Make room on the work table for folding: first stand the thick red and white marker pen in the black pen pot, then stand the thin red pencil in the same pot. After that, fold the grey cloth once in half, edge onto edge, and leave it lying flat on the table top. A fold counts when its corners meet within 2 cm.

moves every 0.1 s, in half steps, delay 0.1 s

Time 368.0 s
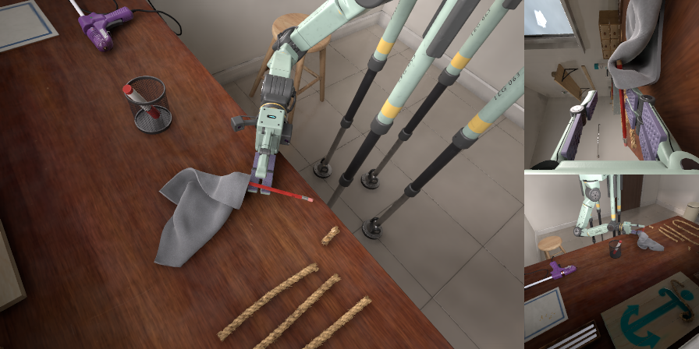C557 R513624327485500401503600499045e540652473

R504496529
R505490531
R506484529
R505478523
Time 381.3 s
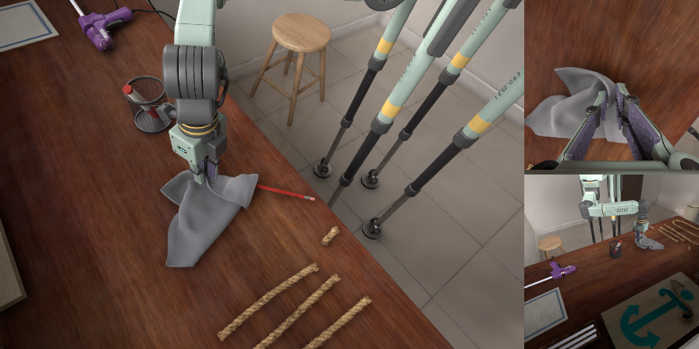C557 R485630331500600500556500583010e488577421

hold
hold
hold
hold
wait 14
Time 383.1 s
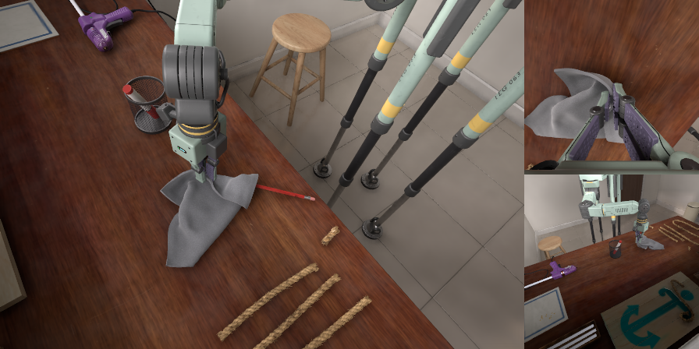C557 R485630331500600500556500583004e488577421

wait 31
R500494500
R500486500
R498476500
R498468500
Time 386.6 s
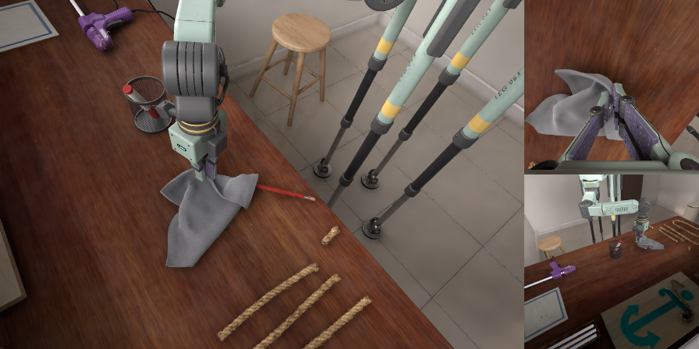C557 R485627331500600500556500583004e488575421

R500462500
R500460500
R500460500
R500458498
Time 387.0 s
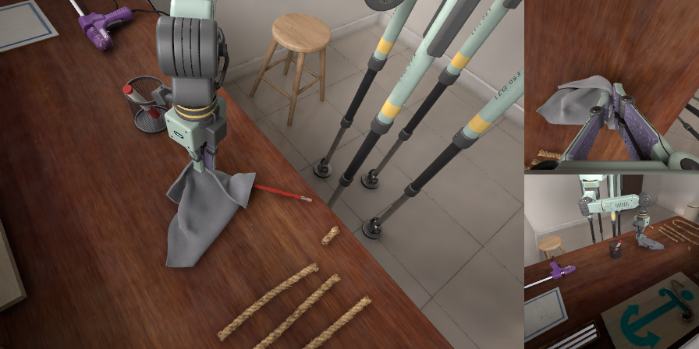C557 R484618331500600500556500583004e488570420

R502458498498500502500
R500456498498504502500
R496458497495508503500
R495458495493508505500
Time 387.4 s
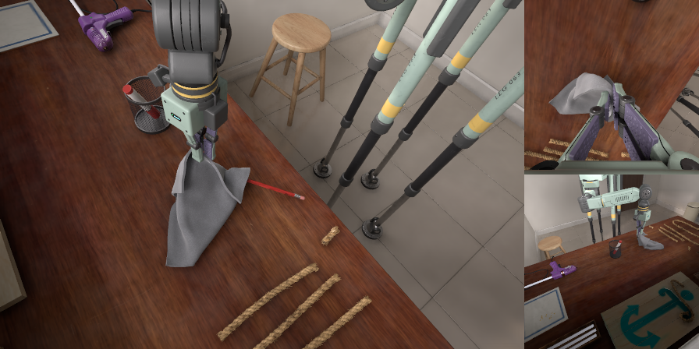C557 R484609331498600498559503581004e489566420

R493458493493510507500
R491458491493510507500
R490458488493510507500
R488458488493510505500
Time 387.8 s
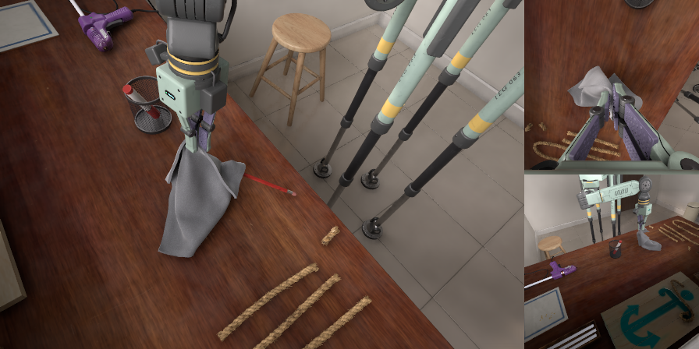C557 R483600329493599492564511576004e490560421

R488458486493510505500
R488460486493510507500
R488460486491510507500
R488460486491510507500
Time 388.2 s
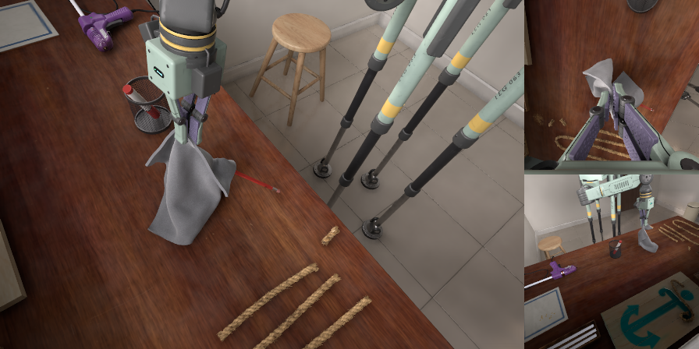C557 R480591326488598487569518570004e491556420

R488462486493510507500
R486462484493508507500
R484462485493508507500
R484464487495508507500
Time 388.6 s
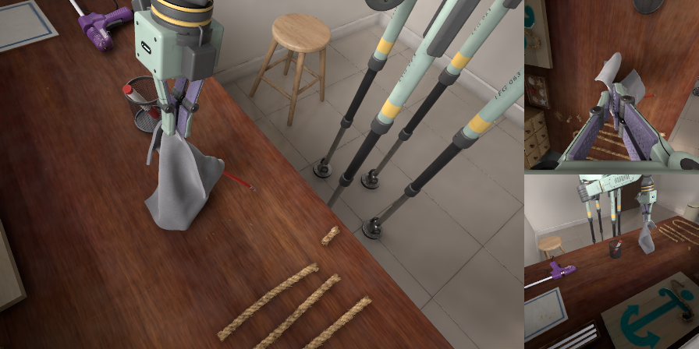C557 R477582322482597483573525564004e493551418

R482464487495506509500
R480464487493506509500
R478464486493506507500
R478464486495506507500
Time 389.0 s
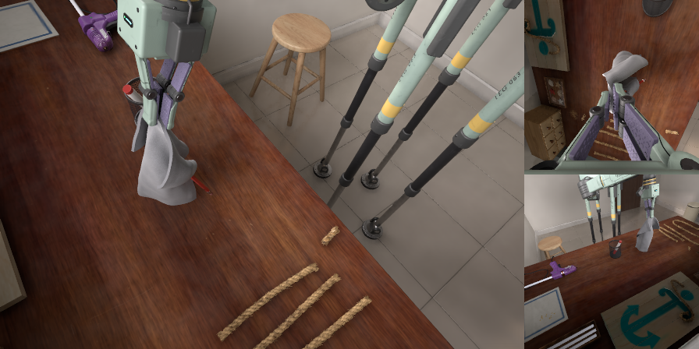C557 R473574320475595480574532559004e495547416

R480468487495506507500e508492485
R482472487495506507500
R485482490495504505500
R489486494
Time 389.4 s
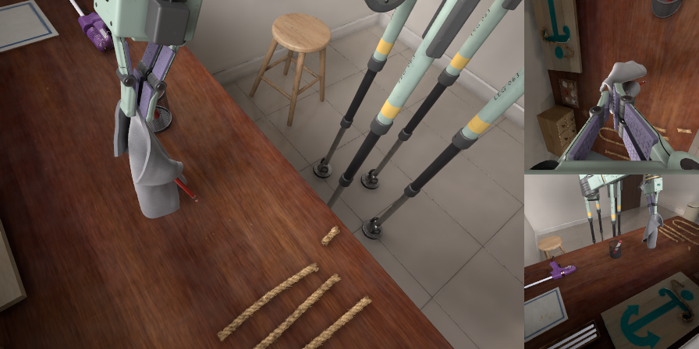C557 R469569317470593478575537555004e496545414

R494494497500502502500
R498498500
hold
hold
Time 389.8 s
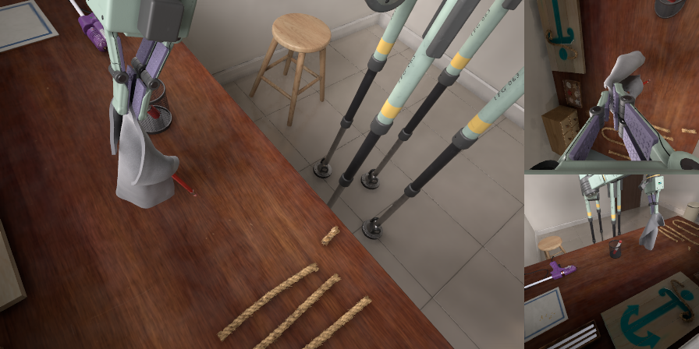C557 R468568317469593478575538555004e497545413

hold
hold
hold
hold
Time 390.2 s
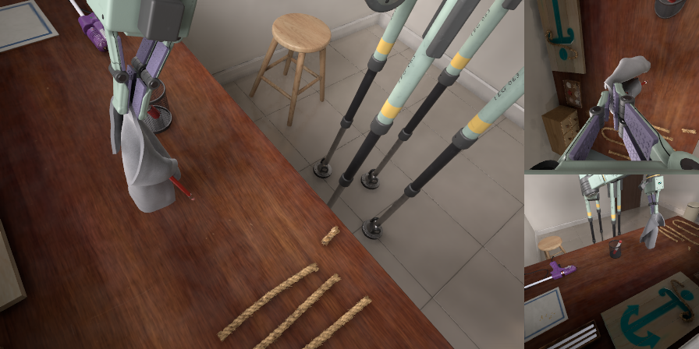C557 R468568317469593478575538555004e497545413

hold
hold
hold
hold
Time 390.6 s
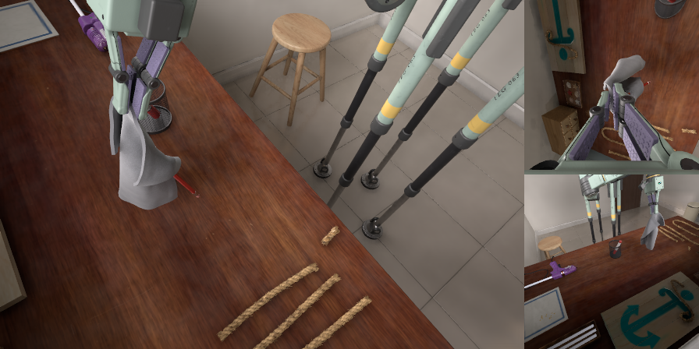C557 R468568317469593478575538555004e497545413

hold
hold
hold
hold
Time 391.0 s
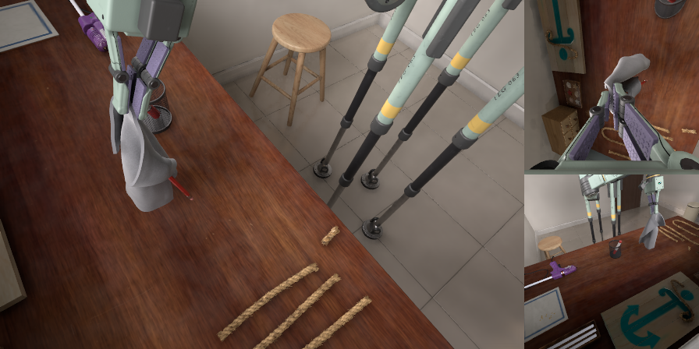C557 R468568317469593478575538555004e497545413

hold
hold
hold
hold
